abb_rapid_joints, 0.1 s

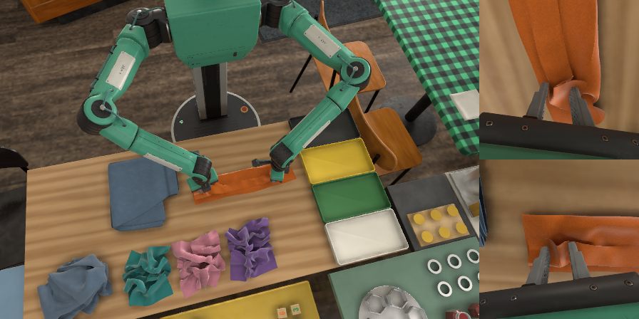R joints 98 29 -127 96 -86 56 -129, 586 -162 27, 0 0 -100, -21 98 0, 28. L joints 91 28 -116 92 -90 64 -49, 603 133 32, 0 0 -100, -93 38 0, 32. Torso joints 644. Base. Camera 1034 -170 1293, -39 13 -91, 25 97 3
T_ROB_R: MoveAbsJ [98.2,28.8,-127.4,96.1,-85.5,56.0,-128.5], vmax, fine, tool0;
T_ROB_R: g_MoveTo 27.8;
T_ROB_L: MoveAbsJ [91.3,28.1,-116.3,91.9,-89.8,64.3,-48.5], vmax, fine, tool0;
T_ROB_L: g_MoveTo 32.1;
Set_torso [644.1];
Set_base [0.0,0.0,0.0];

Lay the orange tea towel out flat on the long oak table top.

T_ROB_R: MoveAbsJ [98.3,28.8,-127.6,96.4,-86.2,55.8,-127.9], vmax, fine, tool0;
T_ROB_R: g_MoveTo 24.8;
T_ROB_L: MoveAbsJ [91.3,28.1,-116.3,91.8,-89.8,64.3,-48.6], vmax, fine, tool0;
T_ROB_L: g_MoveTo 29.1;
